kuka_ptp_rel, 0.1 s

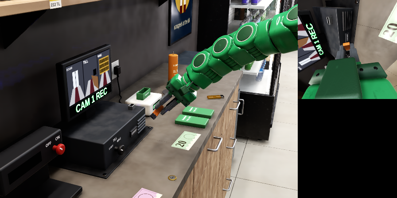R joints -19 7 26 24 -12 11 26, 727 137 1045, 42 56 -71, -34 -63 -70, 18. Camera -253 588 1487, 86 -36 -36, -38 -92 0

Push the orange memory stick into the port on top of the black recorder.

PTP_REL {A1 -2.39, A2 -0.01, A3 1.03, A4 -0.79, A5 -2.11, A6 0.28, A7 -6.19}
GRIP(0.4)
